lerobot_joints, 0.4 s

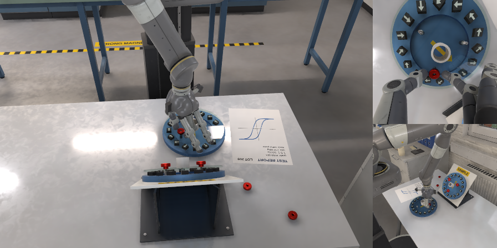R joints 31 71 21 129 56 -32 -91, 363 -30 795, 0 -1 -100, 86 51 0, 33, tips 0 -30 176, 30 118 163, 0 27 178, -30 125 157. Torso joints 960. Base. Camera 1176 -184 1600, -71 15 -69, 20 98 1
{"j1.pos": 30.7, "j2.pos": 71.3, "j3.pos": 20.6, "j4.pos": 128.6, "j5.pos": 56.0, "j6.pos": -31.5, "j7.pos": -91.3, "grip.pos": 22, "thumb_x.pos": 0.0, "thumb_y.pos": -29.6, "thumb_z.pos": 176.1, "index_x.pos": 30.3, "index_y.pos": 118.0, "index_z.pos": 162.8, "middle_x.pos": 0.0, "middle_y.pos": 27.0, "middle_z.pos": 178.2, "ring_x.pos": -30.3, "ring_y.pos": 124.5, "ring_z.pos": 157.2, "t1.pos": 960.1, "forward.pos": 0.0, "left.pos": 0.0, "turn_left.pos": 0.0}

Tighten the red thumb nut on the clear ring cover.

{"j1.pos": 30.7, "j2.pos": 71.3, "j3.pos": 20.7, "j4.pos": 128.6, "j5.pos": 56.2, "j6.pos": -31.7, "j7.pos": -91.0, "grip.pos": 15, "thumb_x.pos": 0.0, "thumb_y.pos": -23.6, "thumb_z.pos": 176.1, "index_x.pos": 30.3, "index_y.pos": 124.5, "index_z.pos": 156.4, "middle_x.pos": 0.0, "middle_y.pos": 22.0, "middle_z.pos": 178.2, "ring_x.pos": -30.3, "ring_y.pos": 123.7, "ring_z.pos": 157.9, "t1.pos": 960.0, "forward.pos": 0.1, "left.pos": 0.0, "turn_left.pos": 0.0}
